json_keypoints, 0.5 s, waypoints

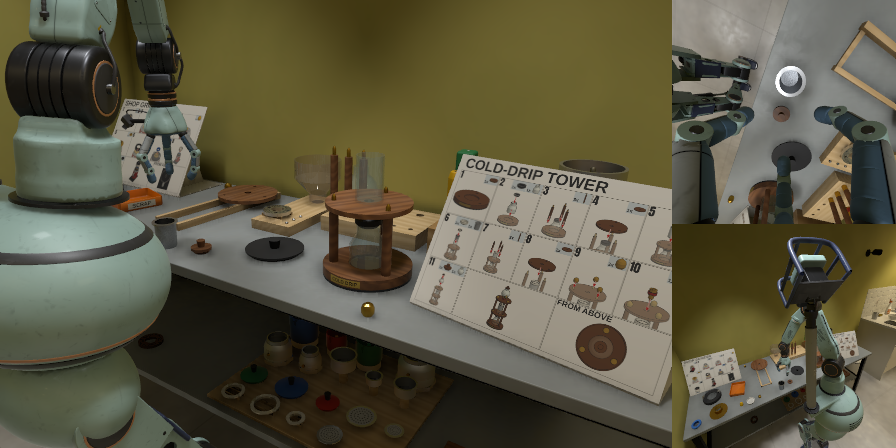R 287 173 186, 0 -1 -100, 99 -12 0, 77, tips 0 -46 147, 41 23 147, -41 23 147. Base. Camera -472 -760 473, 79 51 -34, 54 -84 0
{"arm": {"points": [286.5, 174.2, 305.6, 238.5, 179.0, 185.4, 335.2, 167.3, 185.8], "thumb": [0.0, -46.5, 146.9], "index": [40.6, 23.3, 146.9], "middle": [-40.7, 23.3, 146.6]}, "base": [0.0, 0.0, 0.000]}

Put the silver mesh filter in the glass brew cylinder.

{"arm": {"points": [284.1, 208.7, 255.9, 235.7, 214.6, 135.8, 333.1, 202.8, 136.1], "index": [40.5, 23.3, 147.0], "middle": [-41.0, 23.7, 146.5]}, "base": [0.1, 0.0, 0.000]}
